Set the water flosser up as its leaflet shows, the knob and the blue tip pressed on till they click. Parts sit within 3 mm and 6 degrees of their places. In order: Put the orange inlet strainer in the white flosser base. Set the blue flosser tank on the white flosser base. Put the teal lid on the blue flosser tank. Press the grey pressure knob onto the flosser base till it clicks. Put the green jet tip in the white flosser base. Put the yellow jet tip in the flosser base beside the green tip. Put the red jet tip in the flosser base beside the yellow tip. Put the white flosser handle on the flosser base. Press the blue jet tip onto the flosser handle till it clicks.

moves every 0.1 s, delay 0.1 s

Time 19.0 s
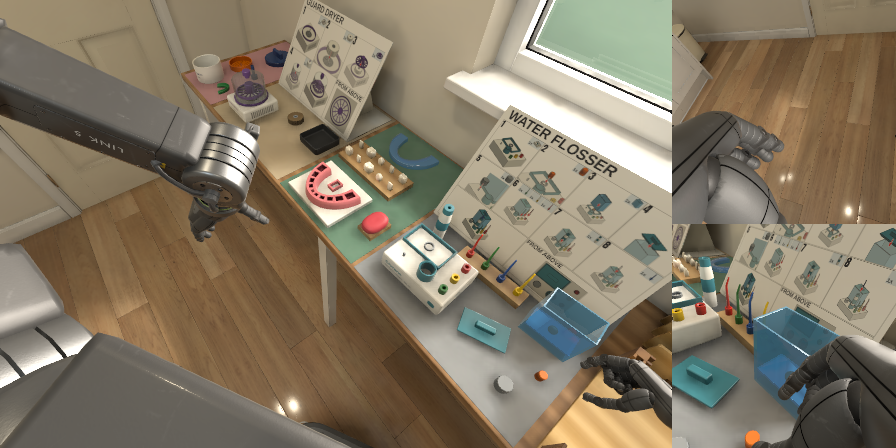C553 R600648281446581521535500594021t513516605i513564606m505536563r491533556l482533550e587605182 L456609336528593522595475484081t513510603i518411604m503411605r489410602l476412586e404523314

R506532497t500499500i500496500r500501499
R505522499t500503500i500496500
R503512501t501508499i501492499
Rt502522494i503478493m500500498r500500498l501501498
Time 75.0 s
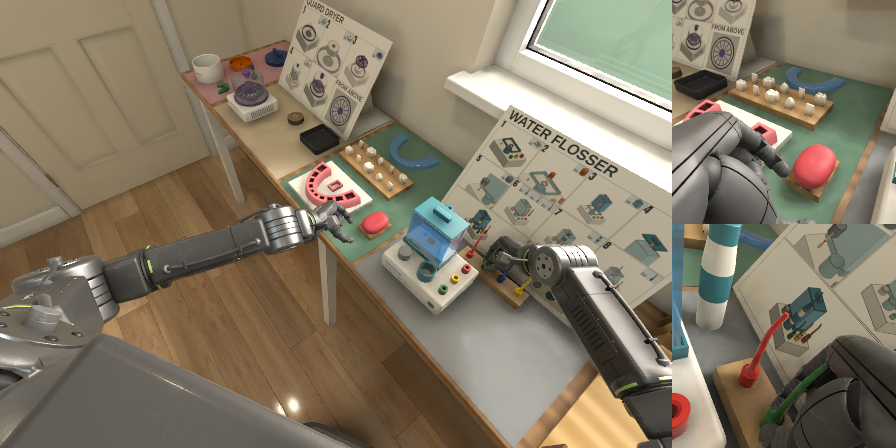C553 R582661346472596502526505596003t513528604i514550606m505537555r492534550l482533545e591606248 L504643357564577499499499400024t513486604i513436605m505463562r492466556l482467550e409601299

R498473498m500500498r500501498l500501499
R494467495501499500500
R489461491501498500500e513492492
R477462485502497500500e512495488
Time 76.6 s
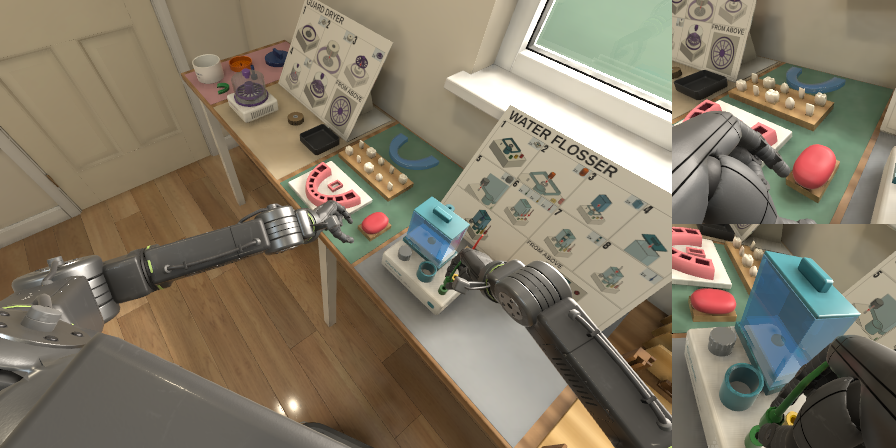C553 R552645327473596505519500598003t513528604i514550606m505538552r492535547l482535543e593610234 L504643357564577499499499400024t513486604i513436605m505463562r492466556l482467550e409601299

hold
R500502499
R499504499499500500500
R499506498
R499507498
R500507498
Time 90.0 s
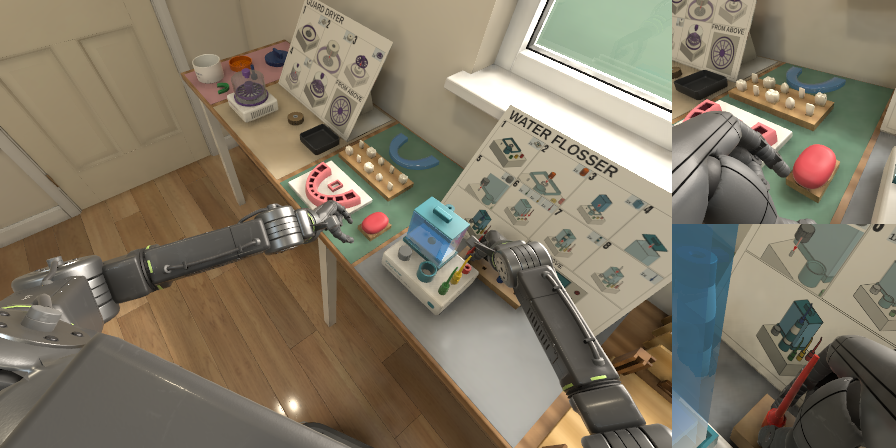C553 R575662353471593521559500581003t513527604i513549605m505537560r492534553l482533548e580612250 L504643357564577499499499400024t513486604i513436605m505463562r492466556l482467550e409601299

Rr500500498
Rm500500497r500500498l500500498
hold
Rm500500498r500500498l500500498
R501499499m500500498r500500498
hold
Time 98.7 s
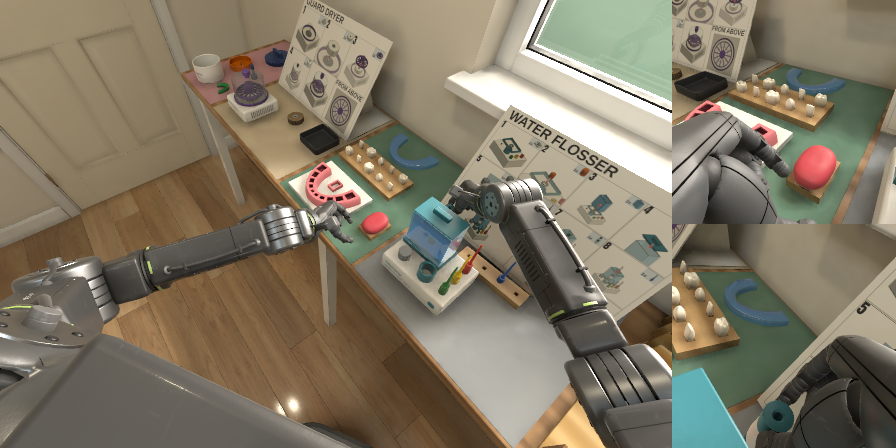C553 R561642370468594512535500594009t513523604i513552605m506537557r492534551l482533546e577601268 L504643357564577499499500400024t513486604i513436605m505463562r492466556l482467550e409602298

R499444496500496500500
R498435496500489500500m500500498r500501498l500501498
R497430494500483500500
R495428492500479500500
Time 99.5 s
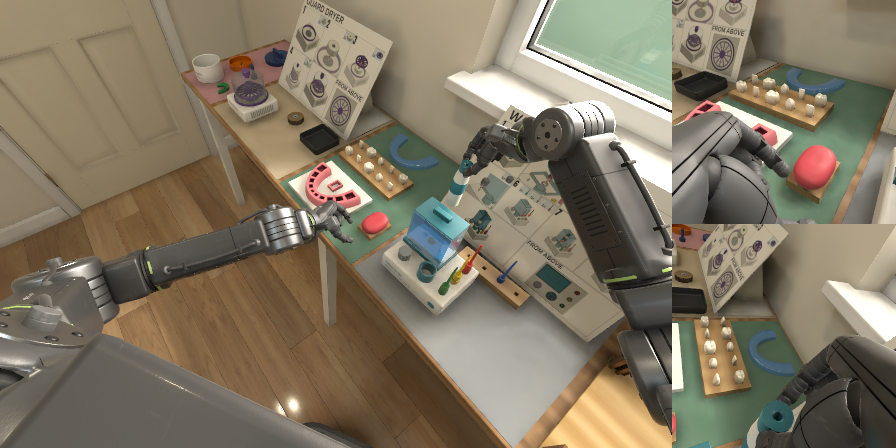C553 R557603366467594503507499600009t513523604i513552605m506538553r492535547l482535543e590585271 L504643357564577499499500400024t513486604i513436605m505463562r492466556l482467550e409601298

R472477458499482501500e531475487
R469490450499484501500e531480482
R470504449499487501500e525492479
R476518454e518504478
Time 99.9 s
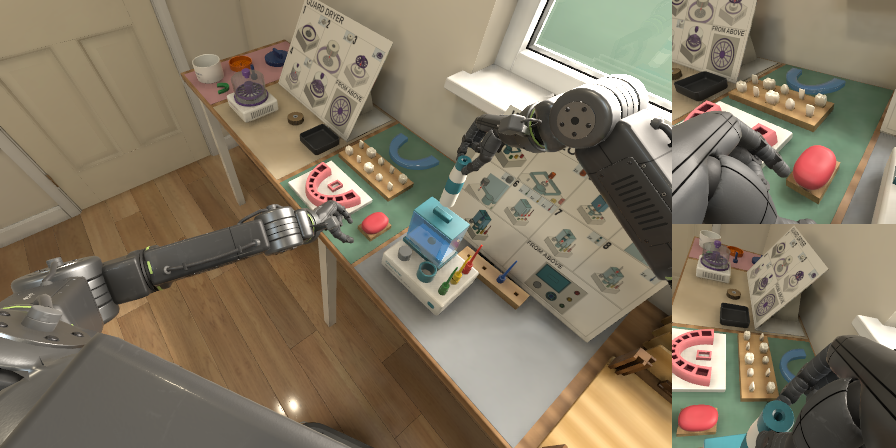C553 R550596355467594498491499600009t513523604i513552605m506538553r492535547l482535543e598579268 L504643357564577499499500400024t513486604i513436605m505463562r492466556l482467550e409602298

R485534463
R494548471
R500554477
R503552483
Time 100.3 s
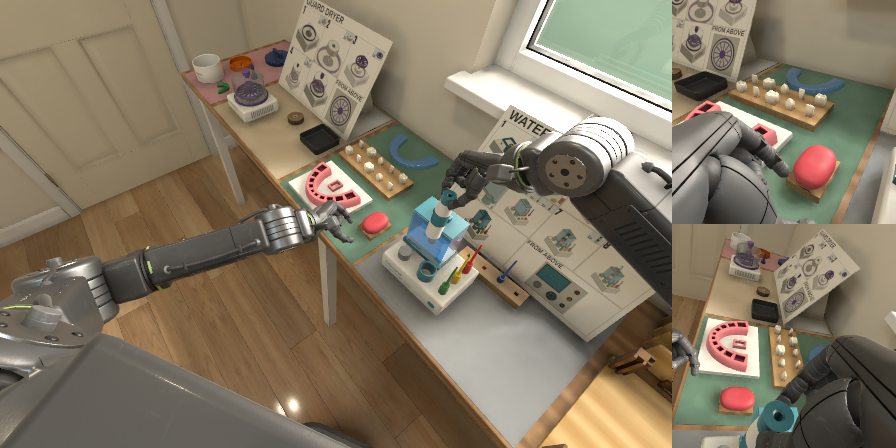C553 R544604342467594495484499599009t513523604i513552605m506538553r492535547l482535543e603582260 L504643357564577499499500400024t513486604i513436605m505463562r492466556l482467550e409601299

R505542487499500500500
R504530491
R503519494
hold
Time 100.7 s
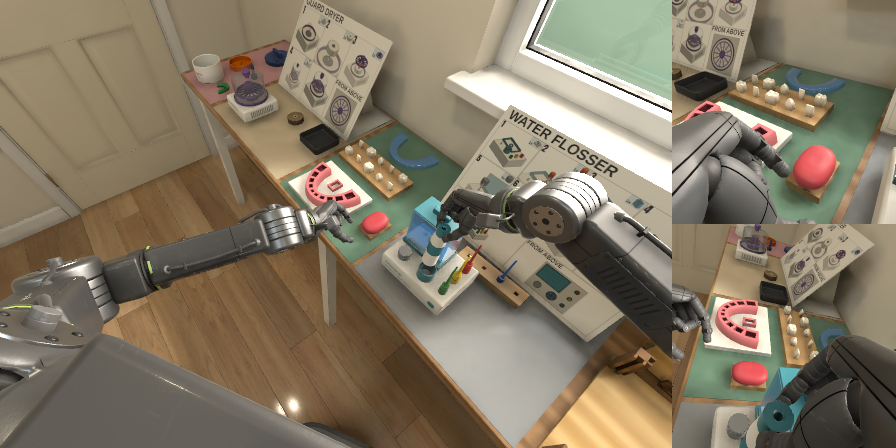C553 R545619338466594494484500599009t513523604i513552605m506538553r492535547l482535543e603589254 L504643357564577499499500400024t513486604i513436605m505463562r492466556l482467550e409601299

hold
hold
Rt502512497r500501500l500501500
hold
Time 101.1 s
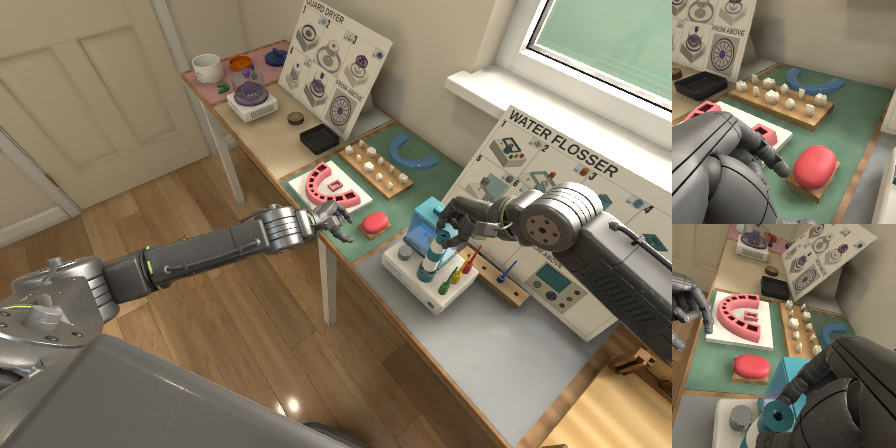C553 R545622337466594494484500599009t513523604i513552605m506538553r492535547l482535543e603590253 L504643357564577499499500400024t513486604i513436605m505463562r492466556l482467550e409601299

hold
R500501499
R499504499
R499506499
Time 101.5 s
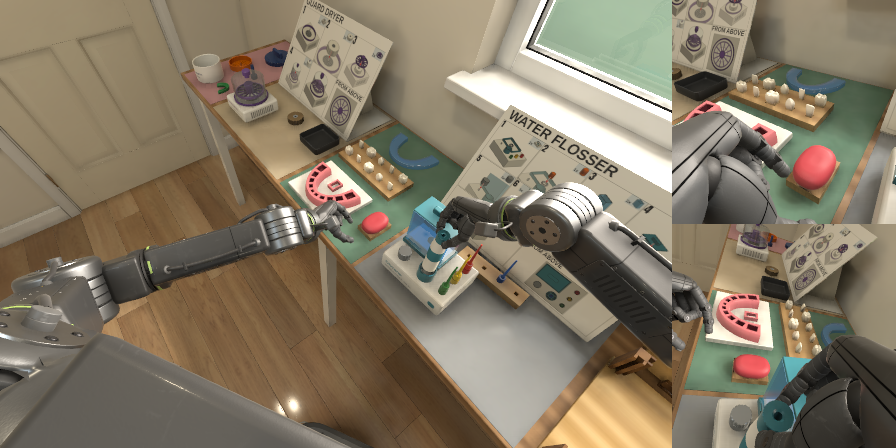C553 R545622337466594494484500599009t513523604i513552605m506538553r492536547l481536543e603590253 L504643357564577499499500400024t513486604i513436605m505463562r492466556l482467550e409601299

R499507499
R500507499
R500507499
R500507499
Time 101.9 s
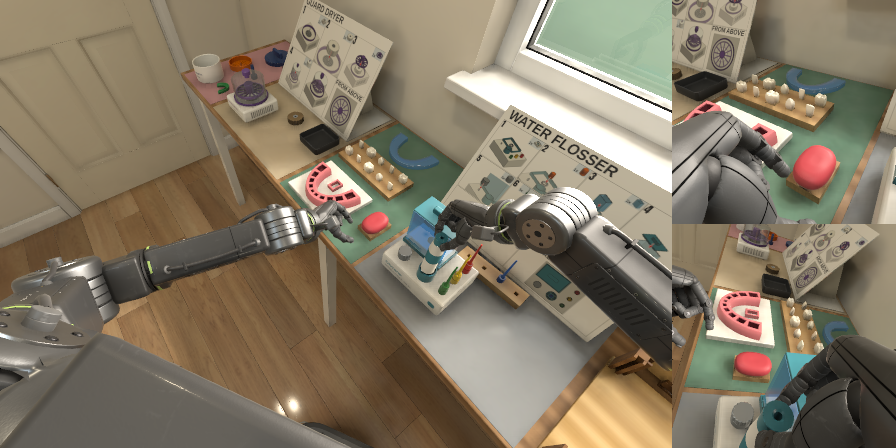C553 R545624337466594494484500599009t513523604i513552605m506538553r492536547l481536543e603591252 L504643357564577499499500400024t513486604i513436605m505463562r492466556l482467550e409601299

R500507498
R500507498
R500507499
R500507499
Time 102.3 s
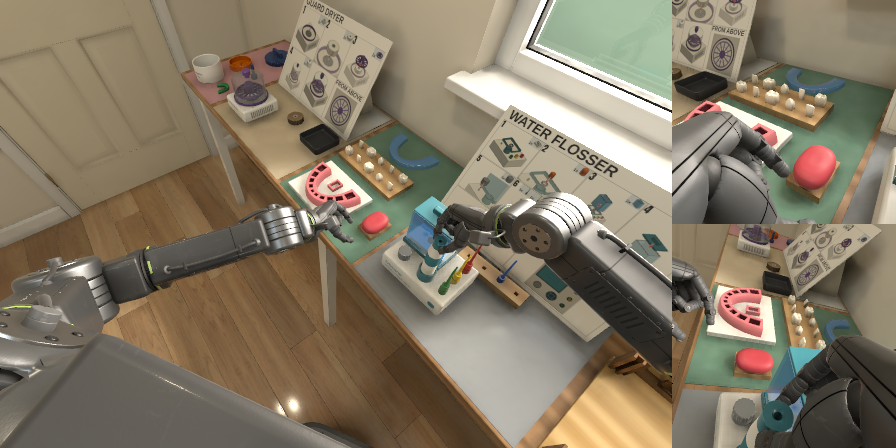C553 R545627337466594494484500599009t513523604i513552605m506538553r492536547l481536543e602592252 L504643357564577499499500400024t513486604i513436605m505463562r492466556l482467550e409601299

R500507499
R500506499
R500506499
R500506499
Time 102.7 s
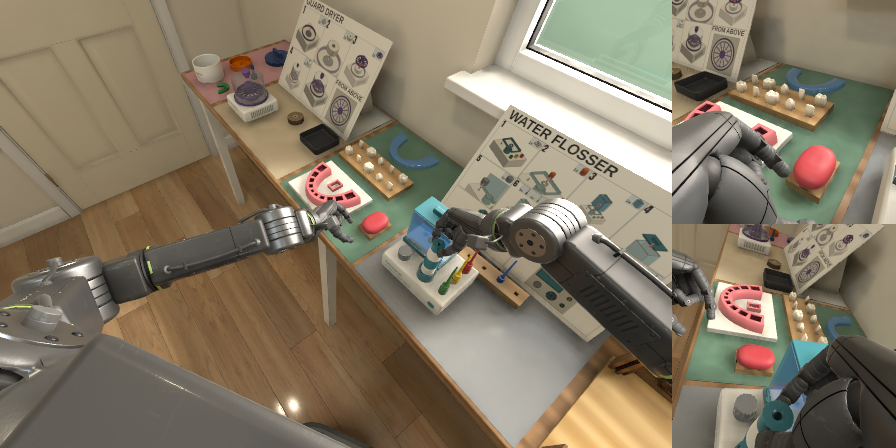C553 R545629337466594494484500599009t513523604i513552605m506538553r492536547l481536543e602593251 L504643357564577499499500400024t513486604i513436605m505463562r492466556l482467550e409601299

R500507499
R500506499
hold
hold
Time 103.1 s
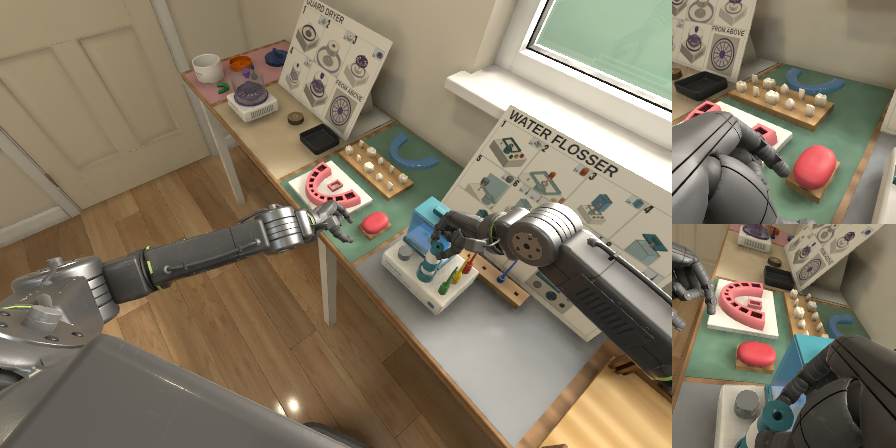C553 R545631337466594494484500599009t513523604i513552605m506538553r492536547l481536543e601594251 L504643357564577499499500400024t513486604i513436605m505463562r492466556l482467550e409601299

hold
Rt500507498i501494498
R499500499t500501500i500499500
Rt500499500i500501500
Rt500498500i500501500
R500500498t500498500i500502500
R501498498t500497500i500503500
R503491499t500495500i500508500m500499503r500499502l500500501
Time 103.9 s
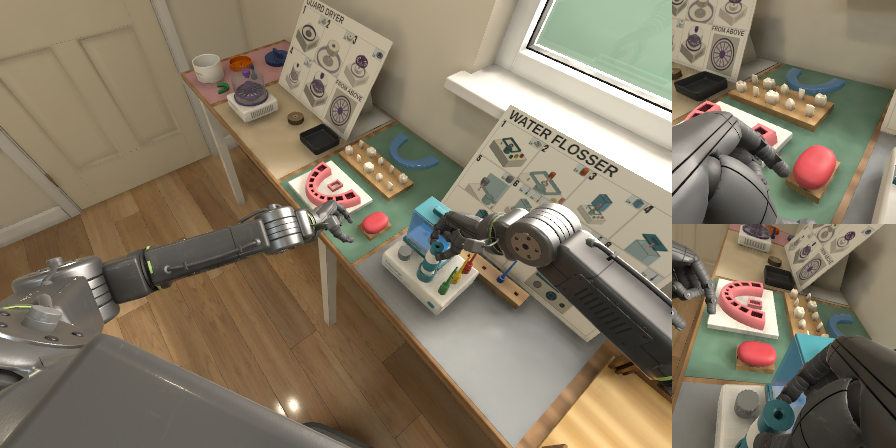C553 R545632337466594494484500599012t514521604i513554605m506538553r492536547l481536543e601594251 L504643357564577499499500400024t513486604i513436605m505463562r492466556l482467550e409602299

R506482499t500496500m500500505r500499503l501498504
R511478498500502501500r500497504l500499503
R516477495500505502500t499504500i500497500m499500507r500499507l501498506
R526482490499509504500t499506499i500495499m499499505r500499505
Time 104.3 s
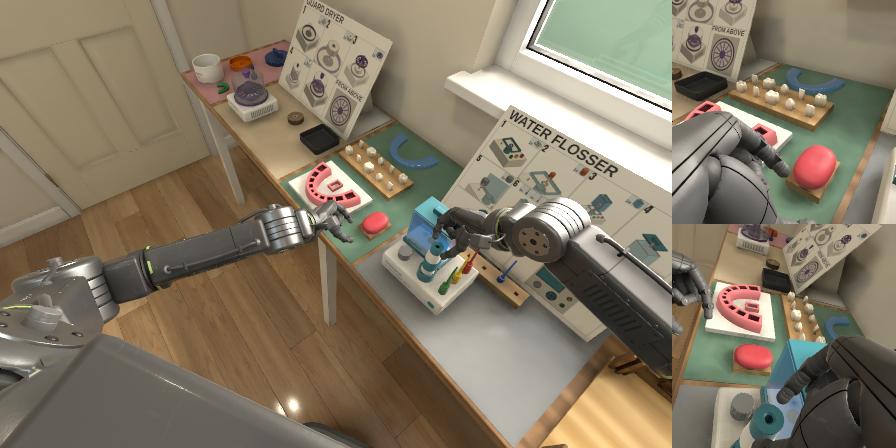C553 R547627337466594495485500599020t513517604i513562605m506537558r492534551l482534546e604591250 L504643357564577499499500400024t513486604i513436605m505463562r492466556l482467550e409601299

R537489485499512506500t499503500i499499500e520490472
R548502481500516508500t500502500i500499500
R554515480500518509500t501505499i501495499m500500499r500501499l500500499
R556529480501520510500t501500500i500499500m500500501r500501500l500499500
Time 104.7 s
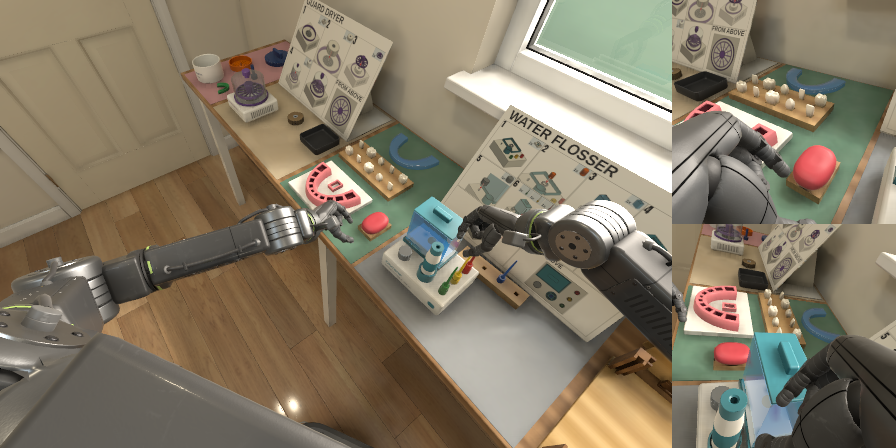C553 R559624333459591500499500600014t513521604i513559605m505536562r492533555l482533550e610589239 L504643357564577499499500400024t513486604i513436605m505463562r492466556l482467550e409602299

R556538481501521510500t500504499i500496499m500501500l500500499
R553546484502521511500t499498501i499502501m500500501r500500501l500500501
R551550487502522510500t500502500i500498500
R548554492503522510500t500497501i500502501
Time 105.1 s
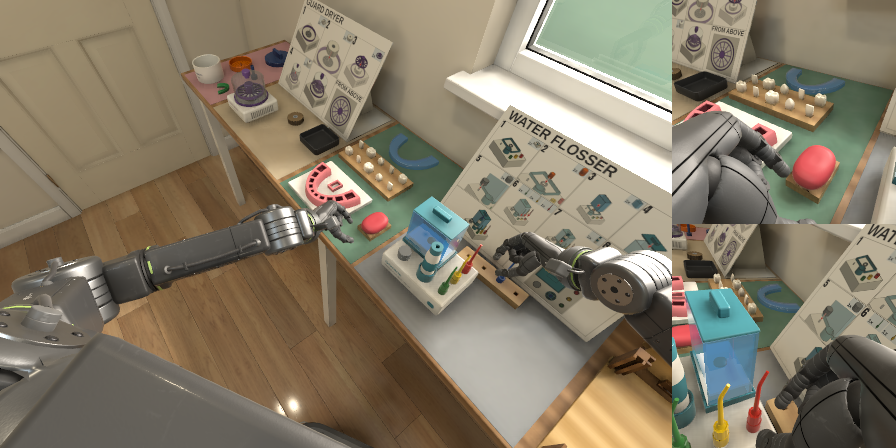C553 R574634328451586509519500598010t513524604i513556605m505537562r492534555l482533549e612590229 L504643357564577499499500400024t513486604i513436605m505463562r492466556l482467550e409602299

R544555496504521509500
R536550498504519508500
R528542500504516506500
R520530500503512504500
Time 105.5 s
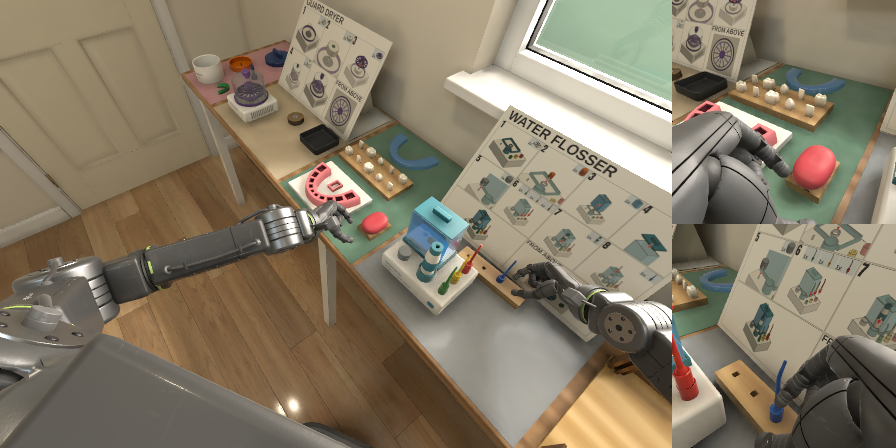C553 R590653327445579526543500590013t513521605i513558606m505536562r492534555l482533550e608596223 L504643357564577499499500400024t513486604i513436605m505463562r492466556l482467550e409602299

R513521501502508502500
hold
R503505500
R501501500500501500500
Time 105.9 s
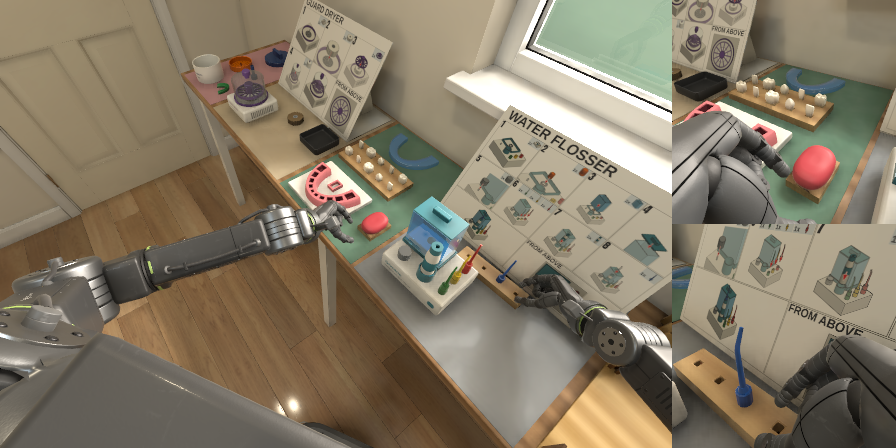C553 R594660327445577533551500586013t513521605i513558606m505536562r492534555l482533550e607598223 L504643357564577499499500400024t513486604i513436605m505463562r492466556l482467550e409602299

hold
hold
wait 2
R498499500
hold
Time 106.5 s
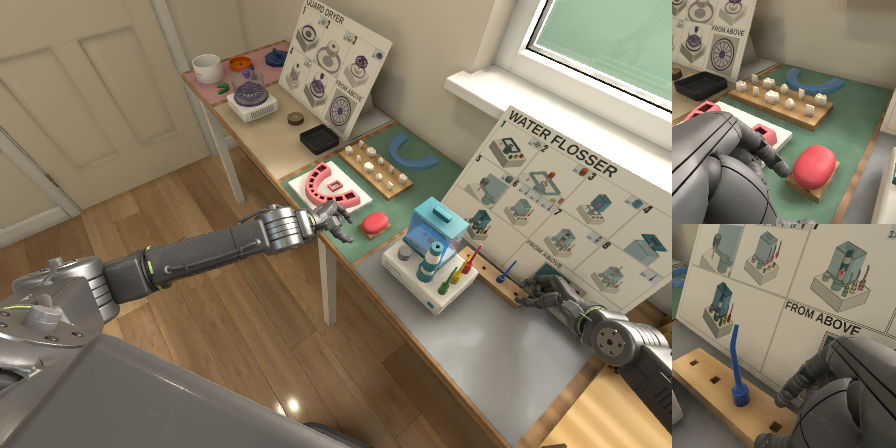C553 R595660328445577533551500586013t513521605i513558606m505536562r492534555l482533550e606599224 L504643357564577499499500400024t513486604i513436605m505463562r492466556l482467550e409602299

hold
hold
R496498509
R492498518
R488500523
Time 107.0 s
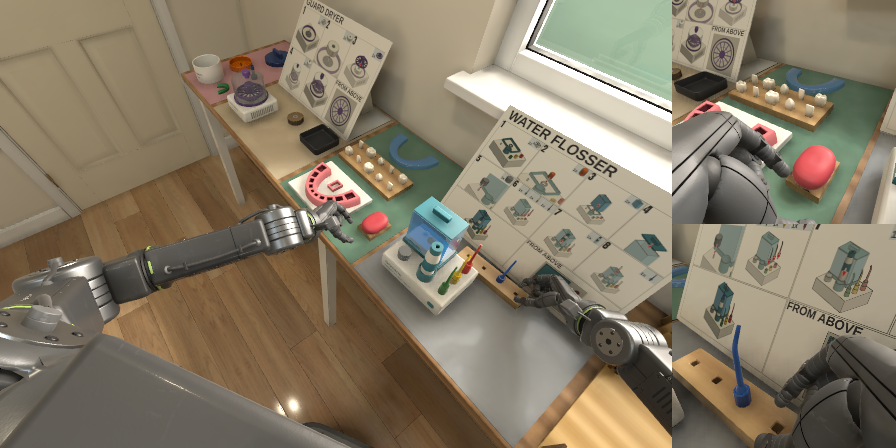C553 R594660328445577533551500586013t513521605i513558606m505536562r492534555l482533550e606599224 L504643357564577499499500400024t513486604i513436605m505463562r492466556l482467550e409602299

R486504522
R486506517
R488506511t500504500i500497500
R492504506t500506500i500494500
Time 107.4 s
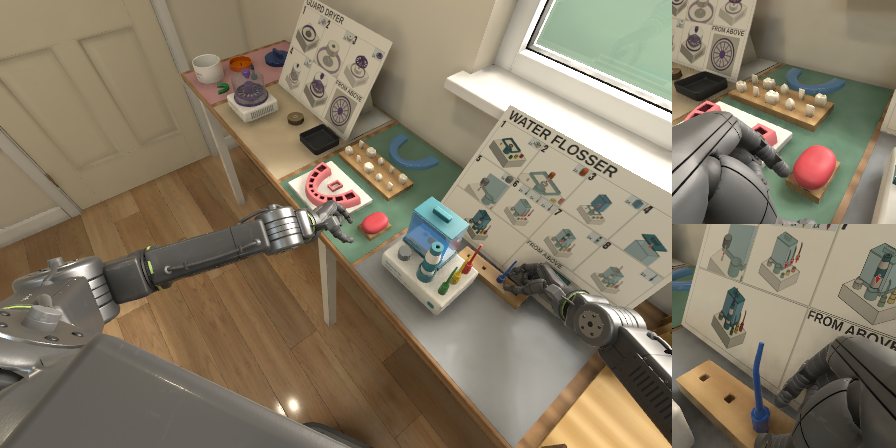C553 R590661335445577533551500586013t513521605i513558606m505536562r492534555l482533550e602602230 L504643357564577499499500400024t513486604i513436605m505463562r492466556l482467550e409602299

hold
R498501500t500505500i500494500
Rt500505500i501494500
Rt500501500i500496500
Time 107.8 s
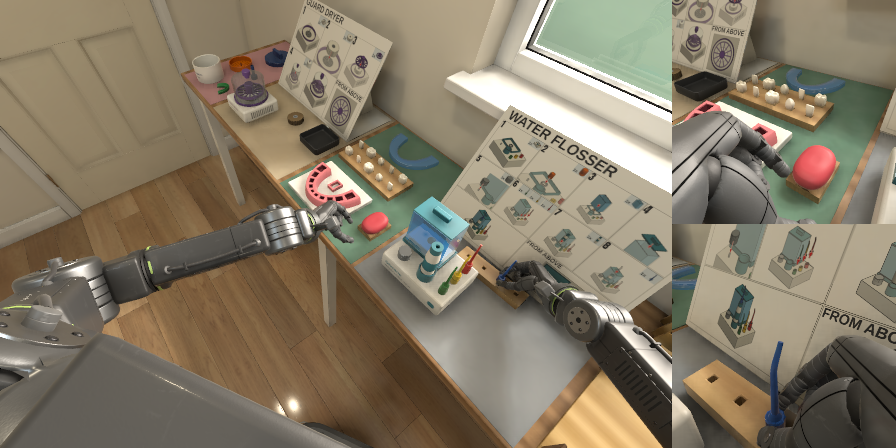C553 R588662337445577533551500586004t513527605i513552606m505536562r492534555l482533550e601603232 L504643357564577499499500400024t513486604i513436605m505463562r492466556l482467550e409602299

Rt500505498i501494498m500500499l500500499
Rt500509497i501490496m500500498r500500498l500500498
Rt501513496i502488495m500500497l501500498
Rt501512496r500500497l501500498
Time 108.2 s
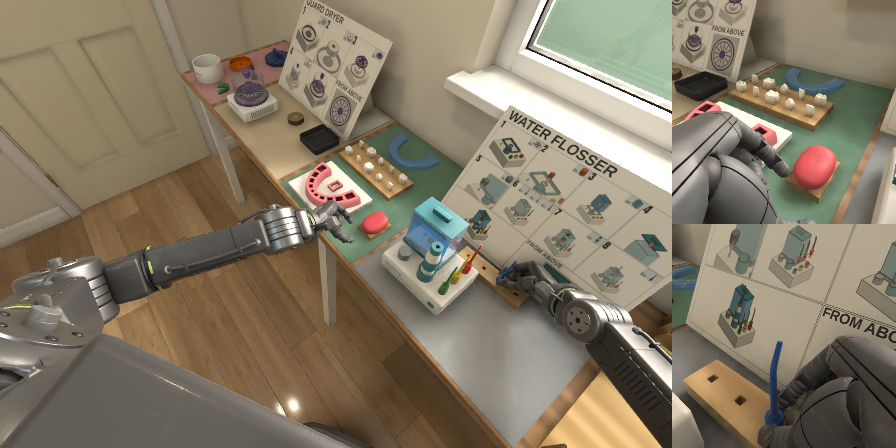C553 R588663337445577533551500586003t513527605i513550606m505536562r492534555l482533550e601603232 L504643357564577499499500400024t513486604i513436605m505463562r492466556l482467550e409602299

Rt501513496i502488496m500500497l501500498
Rr500500498
Rm500500497r500500498l500500498
R500495500t501509497i501491497r500500498l500500498
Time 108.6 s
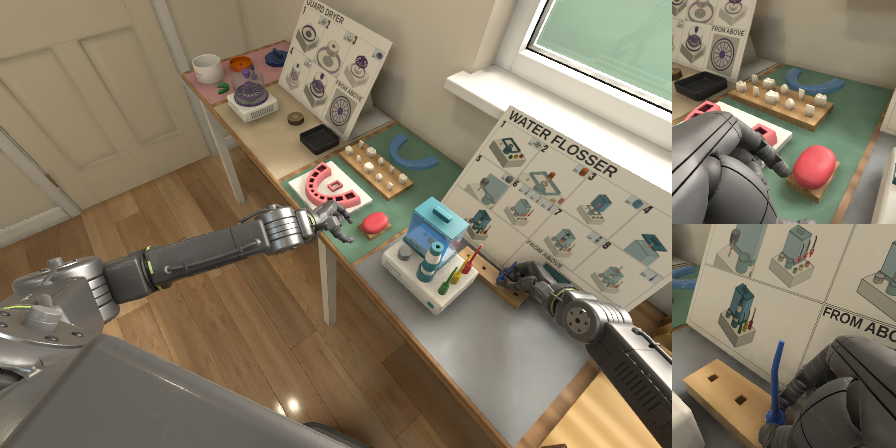C553 R588663337445577533551500586002t513528604i514550605m505536558r492534552l483533547e601603232 L504643357564577499499500400024t513486604i513436605m505463562r492466556l482467550e409602299

R500489500t500506498i500494498m500500497r500500498
R498480499m500501498l500501499
R495471498m500501499r499501499
R487461498e508494491
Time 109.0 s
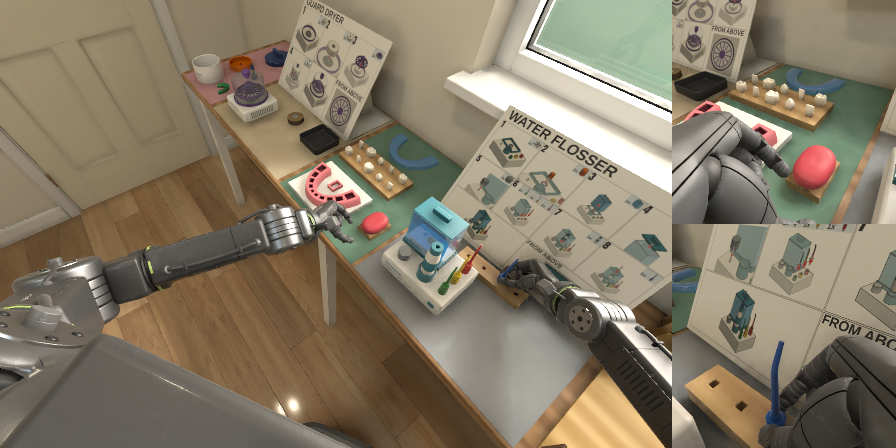C553 R588660337445577533551500586003t513527604i513550606m505537555r492534550l482533545e601603231 L504643357564577499499500400024t513486604i513436605m505463562r492466556l482467550e409602299

R476452497t501507498m500500501
R467445496t501508498i501492498
R461442495t501509497i501491497m500500499r500501499l500501499
R456442495500496500500t502511497i502490497m500500498
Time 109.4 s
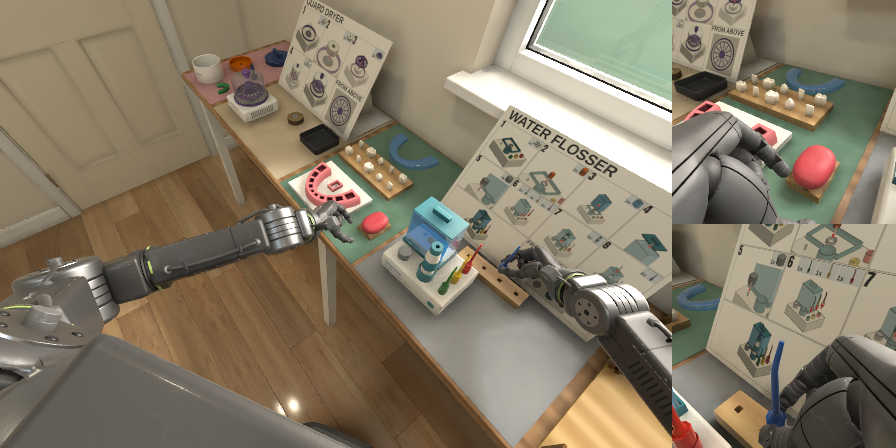C553 R581644337446577533552500586003t513528604i513550606m505537556r491535550l482534545e603602227 L504643357564577499499500400024t513486604i513436605m505463562r492466556l482467550e409602299

R452444496500491501500t502512497i502489496r500501498
R448449498500484501500t501513496i502488495m500500498l500500499
R442457500500479501500t501512496
R442468502500478501500i502488496
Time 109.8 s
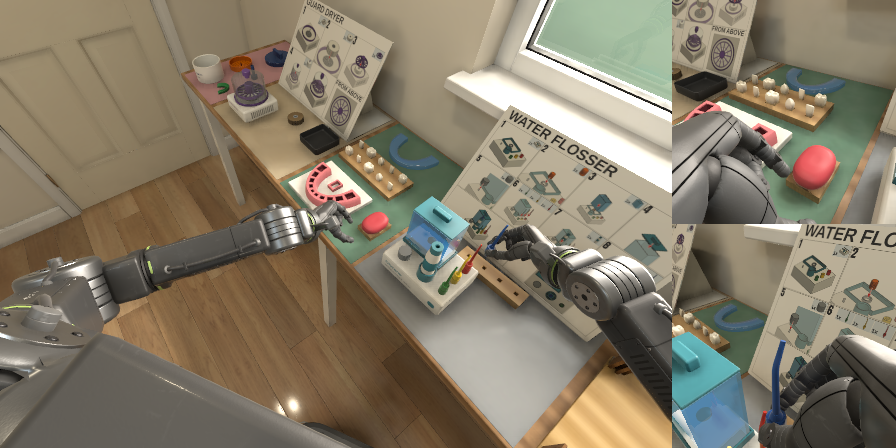C553 R568628336443577529545500589003t513528604i513550605m505537554r491536548l482535544e604601230 L504643357564577499499500400024t513486604i513436605m505463562r492466556l482467550e409602299

R446480503500479500500r500501499
R456492503500483500500
R468500502500488500500
R480503501
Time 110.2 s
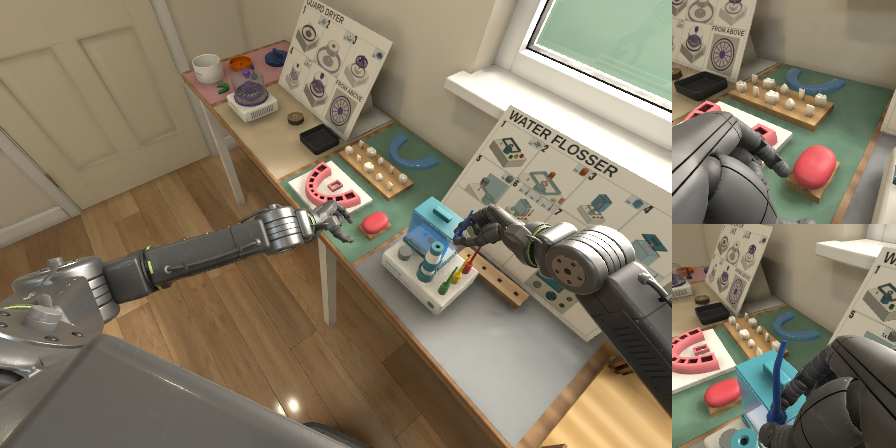C553 R550620336438577516524500597002t513528604i514550606m505537553r491536547l482535543e602600239 L504643357564577499499500400024t513486604i513436605m505463562r492466556l482467550e409602299

R490502500t501508498i501491497
Rt500505499i500494498m500500501r500499501
Rm500500502l501500501
R500500499500499500500r500499502
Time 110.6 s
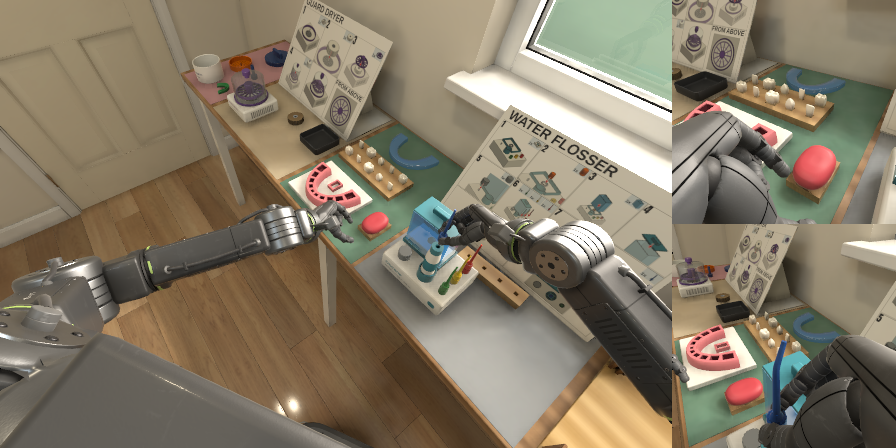C553 R545621337437577512519500598003t513528605i513550605m505537553r492536547l482535543e601601241 L504643357564577499499500400024t513486604i513436605m505463562r492466556l482467550e409602299

Rm500500502l501500502
hold
hold
hold
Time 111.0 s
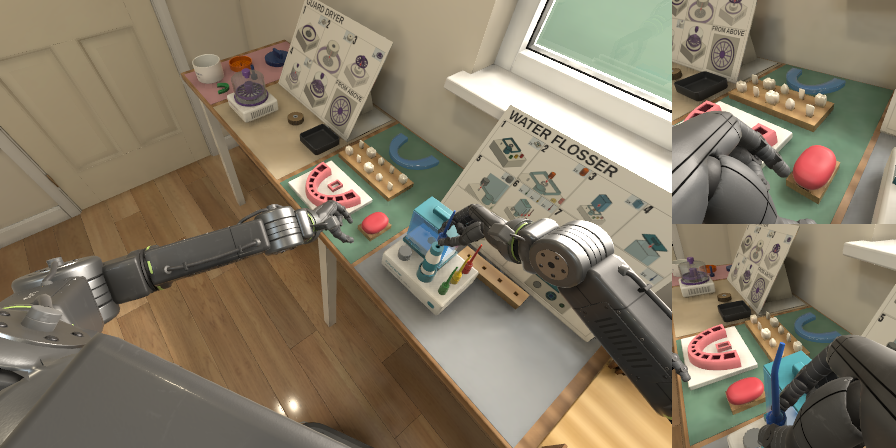C553 R545621337437577511518500598004t513527605i513550605m505537555r492535549l482535545e601600241 L504643357564577499499500400024t513486604i513436605m505463562r492466556l482467550e409602299

hold
R500499498
R501500498
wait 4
R498500499498500500500
R497500499497500500500
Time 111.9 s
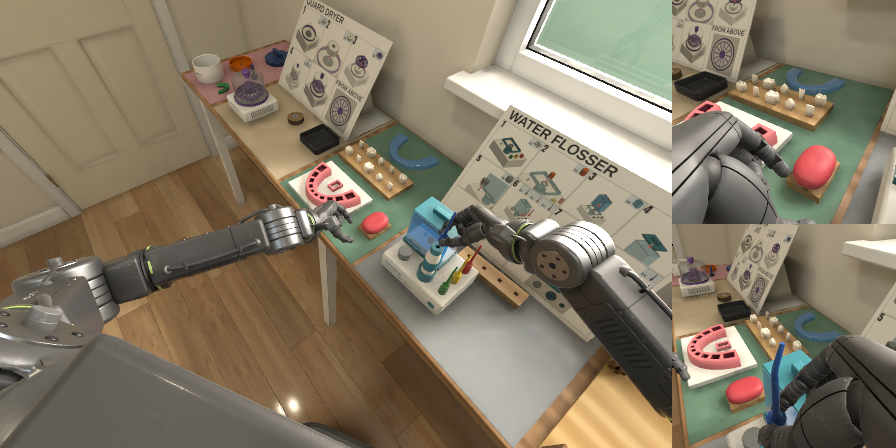C553 R546621337437577511518500598004t513527605i513550605m505537555r492535549l482535545e601600241 L504643357564577499499500400024t513486604i513436605m505463562r492466556l482467550e409602299

R497501499497500500500
R498502499
R499503499
R500505499
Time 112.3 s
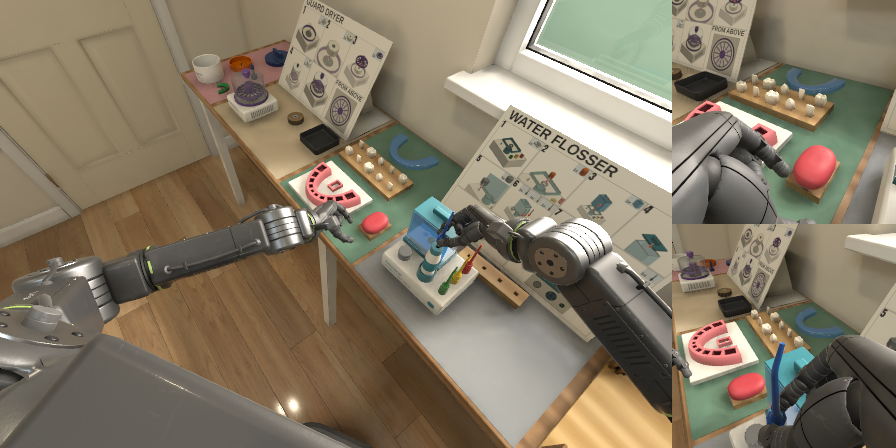C553 R545622337437577509518503598004t513527605i513550605m505537555r492535549l482535545e600600242 L504643357564577499499500400024t513486604i513436605m505463562r492466556l482467550e409602299

R500506499
R500507499
R500507499
R500507499t501507498m500500501r500500501l500499500
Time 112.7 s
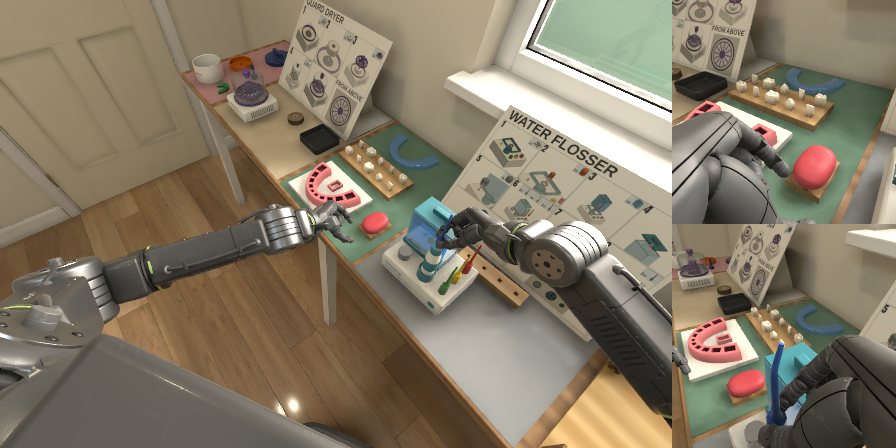C553 R545624337437577509518503598003t513527605i513550605m505537555r492535549l482535545e600601242 L504643357564577499499500400024t513486604i513436605m505463562r492466556l482467550e409602299

Rt501509497i501493498
Rt501510497i501492498m500500499r500500499l500500499
Rt500510497i501491497
Rt500511497i502489497m500500498r500501498l500501498
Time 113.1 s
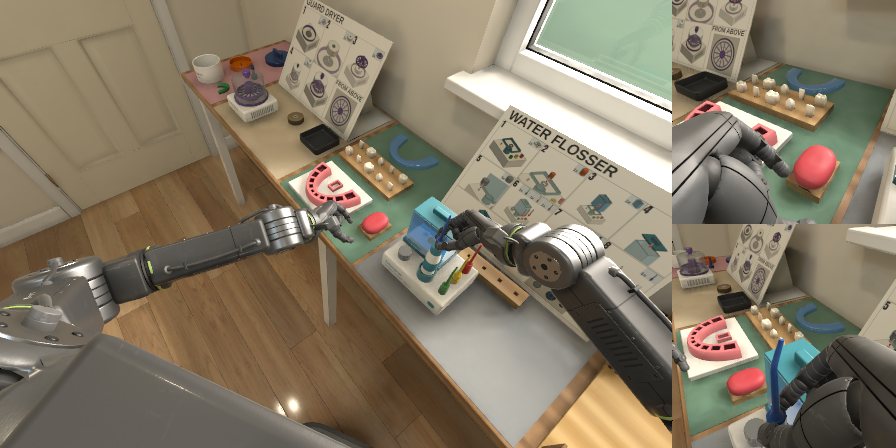C553 R545625337437577509518503598003t514528604i513550605m505537556r492535550l482534545e600601242 L504643357564577499499500400024t513486604i513436605m505463562r492466556l482467550e409602299

Rt500512496i502488496m500500498r500501498
Rt500513496i502487496
Rt500519493i503481492
R500502499t501520492i504480491
R499504499t501521492i503479491
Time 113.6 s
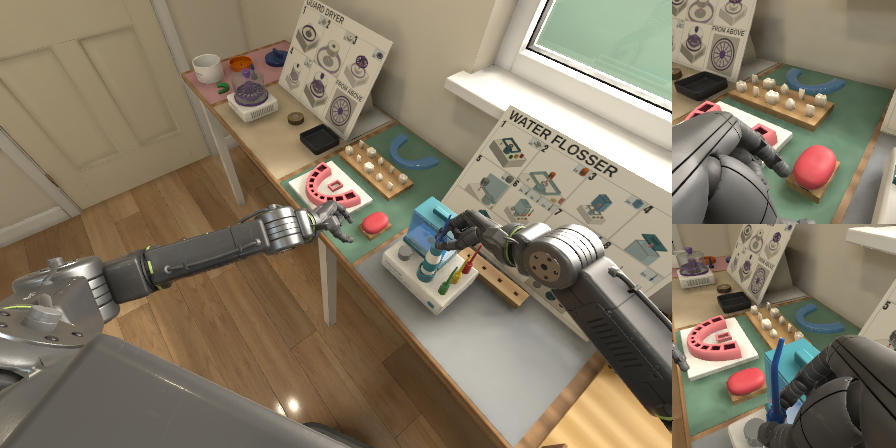C553 R545625337437577509518503598002t514529604i514550606m506537553r492536547l482535543e600601242 L504643357564577499499500400024t513486604i513436605m505463562r492466556l482467550e409602299

R499506499m500501500
R500508499i504480491
R500510498
R501511498499500500500
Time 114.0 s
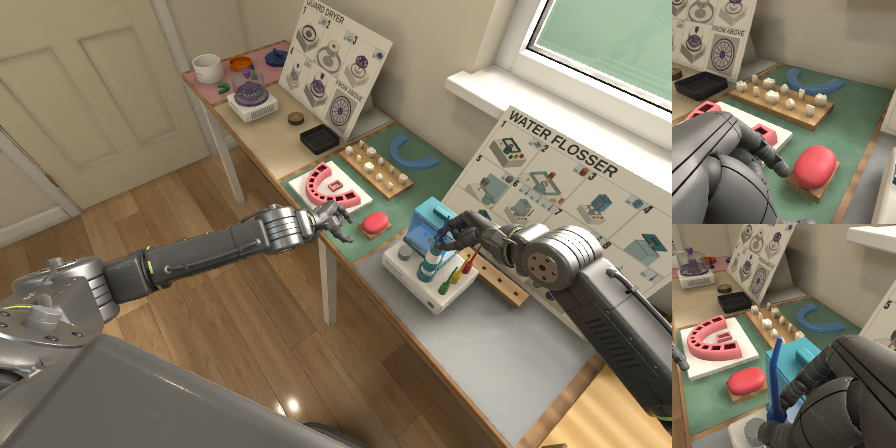C553 R545626337437577509518503598002t514529604i513549605m506538553r492536547l482535543e599602242 L504643357564577499499500400024t513486604i513436605m505463562r492466556l482467550e409602299

R500510499
hold
R500500499500500500500
R500499499
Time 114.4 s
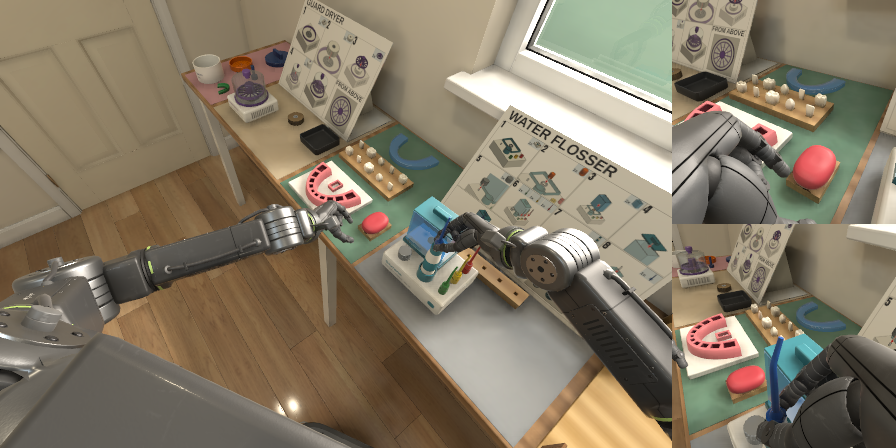C553 R545627337437577509518503598002t515529604i513549605m506538553r492536547l482535543e599602242 L504643357564577499499500400024t513486604i513436605m505463562r492466556l482467550e409602299

Rt499521491
hold
hold
hold
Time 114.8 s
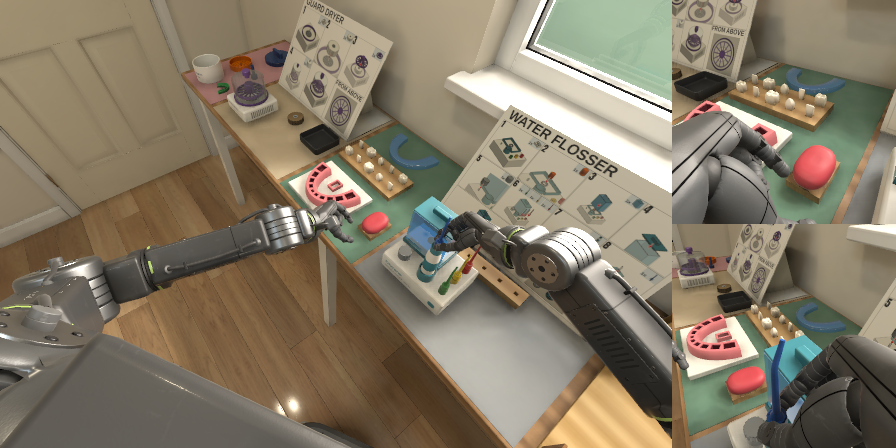C553 R545627337437577509518503598002t514528604i513549605m506538553r492536547l482535543e599602241 L504643357564577499499500400024t513486604i513436605m505463562r492466556l482467550e409602299

hold
R500501498499500500500t500516494i503485494
R500500498t500506498i501495498
Rt500499500i500501500
